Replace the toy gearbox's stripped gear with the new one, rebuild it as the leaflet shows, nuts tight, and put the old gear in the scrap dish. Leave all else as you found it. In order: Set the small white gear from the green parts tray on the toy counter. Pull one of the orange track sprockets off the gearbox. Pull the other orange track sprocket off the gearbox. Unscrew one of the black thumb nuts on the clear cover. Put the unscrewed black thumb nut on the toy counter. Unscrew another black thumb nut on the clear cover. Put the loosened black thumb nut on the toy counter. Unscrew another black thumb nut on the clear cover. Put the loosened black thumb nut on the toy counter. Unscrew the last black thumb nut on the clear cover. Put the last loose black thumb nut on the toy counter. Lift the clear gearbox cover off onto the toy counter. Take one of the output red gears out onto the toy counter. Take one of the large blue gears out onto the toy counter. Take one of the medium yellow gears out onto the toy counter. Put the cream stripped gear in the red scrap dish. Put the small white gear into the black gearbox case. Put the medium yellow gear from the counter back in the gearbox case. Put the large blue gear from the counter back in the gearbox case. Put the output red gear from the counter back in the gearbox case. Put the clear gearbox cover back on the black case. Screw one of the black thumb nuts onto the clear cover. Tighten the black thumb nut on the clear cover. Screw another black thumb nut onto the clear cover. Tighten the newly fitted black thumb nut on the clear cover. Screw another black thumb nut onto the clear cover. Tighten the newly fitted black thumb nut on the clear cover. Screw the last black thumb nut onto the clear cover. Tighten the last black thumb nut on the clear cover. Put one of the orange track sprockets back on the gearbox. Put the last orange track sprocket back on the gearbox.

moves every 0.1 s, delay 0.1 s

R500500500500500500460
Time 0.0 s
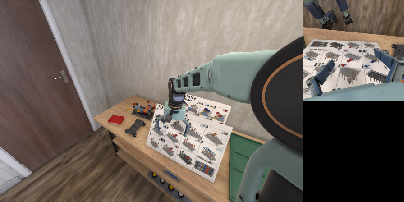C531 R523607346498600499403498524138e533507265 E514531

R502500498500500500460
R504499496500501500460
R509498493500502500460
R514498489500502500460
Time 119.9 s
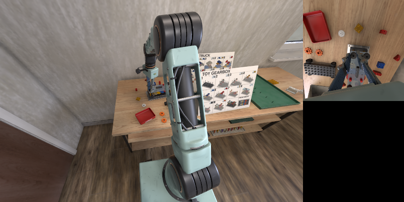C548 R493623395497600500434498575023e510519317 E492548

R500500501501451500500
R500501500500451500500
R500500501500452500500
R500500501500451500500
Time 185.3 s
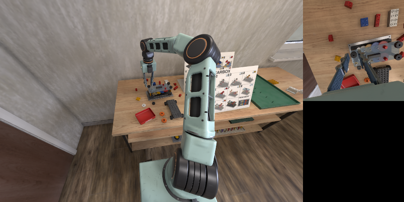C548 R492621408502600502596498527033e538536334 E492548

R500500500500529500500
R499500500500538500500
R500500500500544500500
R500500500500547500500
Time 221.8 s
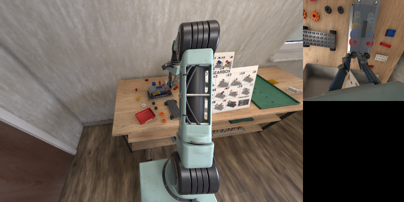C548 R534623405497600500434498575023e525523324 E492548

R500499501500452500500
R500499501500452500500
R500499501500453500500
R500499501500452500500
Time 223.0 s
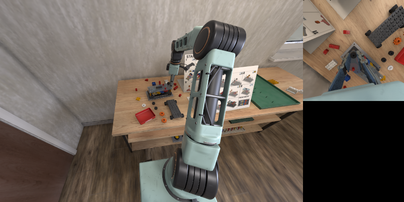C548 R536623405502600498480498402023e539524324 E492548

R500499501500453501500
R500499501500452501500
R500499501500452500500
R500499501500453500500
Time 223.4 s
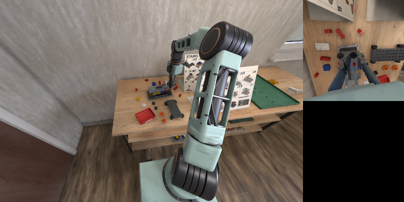C548 R536623406503600499551498414023e544525323 E492548

R500499501500453500500
R500499501500455500500
R500499501500461501500
R500499501500468501500
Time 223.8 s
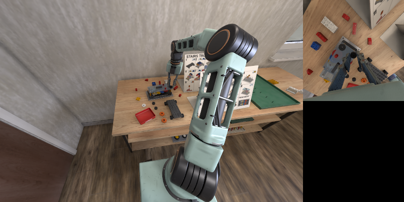C548 R536623406503600501594498466023e549527324 E492548

R500499501501477500500
R500499501501486500500
R501499501500493500500
hold
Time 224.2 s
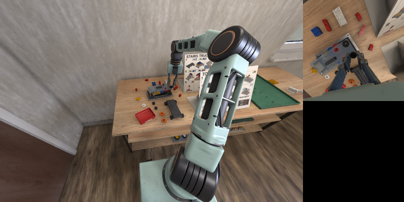C548 R536623407502600501600498497023e552528324 E492548

hold
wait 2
R500499501501501500514
R501499501501501500510
hold
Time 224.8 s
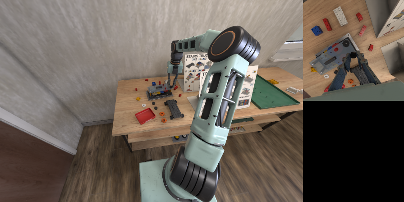C548 R536623407502600502600498497028e552528324 E492548

hold
R499501499
hold
hold
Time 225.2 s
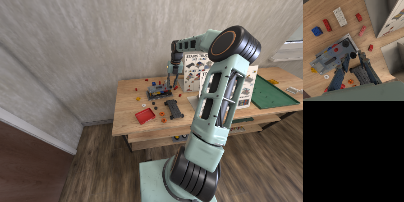C548 R536623407502600502600498497033e552528323 E492548

hold
R500500500500505500500
R500499500500511500500
R500499500500519500500
R500500500500528500500
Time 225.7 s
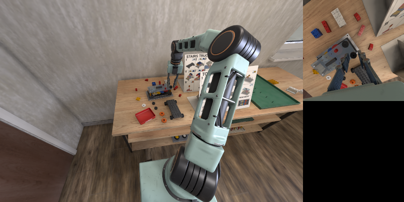C548 R536623407502600502599498489033e552528323 E492548

R500500500500536500500
R500500500500543500500
R500500500500547500500
R500500500500548500500
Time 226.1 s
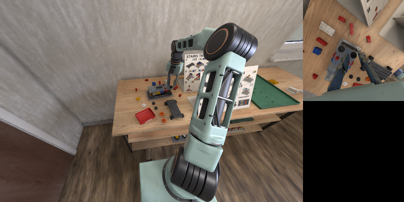C548 R537623406503600500580498440033e548526323 E492548

R499500500500548500500
R499500500500548500500
R500500500500548500500
R500500500500548500500
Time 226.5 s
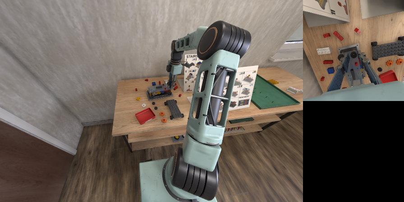C548 R536623405502600499519498402033e542525323 E492548

R500500500500548500500
R500500500500548500500
R501500500500548500500
R501500500500548500500
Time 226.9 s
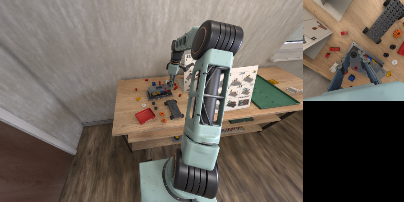C548 R536623405500600498448498415033e537524324 E492548

R500501500500547500500
R499501500500548500500
R499500500500548500500
R500499500500548500500
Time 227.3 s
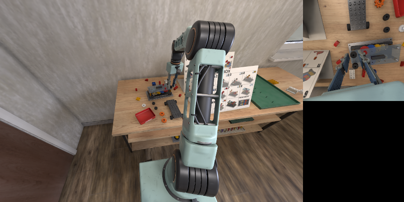C548 R535623405499600498404498472033e532523324 E492548

R501500500500548500500
R500501501500548500500
R500501500500547500500
R500500500500548500500
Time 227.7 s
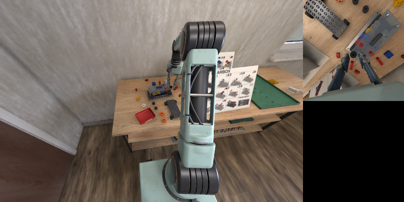C548 R534623405497600499410498543033e527523324 E492548

R500500500500548500500
R500500500500548500500
R500500499500548500500
R500500499500547500500
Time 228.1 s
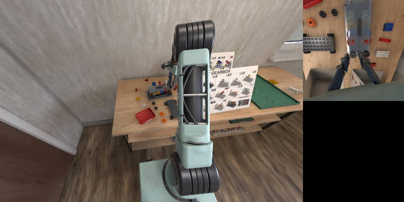C548 R534623406498600501463498593033e522524325 E492548

R500501500500547500500
R500501500500548500500
R500500500500548500500
R500500500500548500500
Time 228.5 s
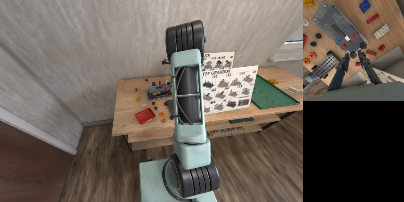C548 R535623407499600503534498594033e517524325 E492548

R500500500499548500500
R500500500499548500500
R500500501500548500500
R500500500500546500500
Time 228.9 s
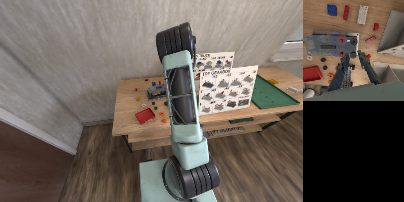C548 R535623407501600502589499546033e512526326 E492548

R500500500500539500500
R500500500500532499500
R500500500500523499500
R500500500500514500500
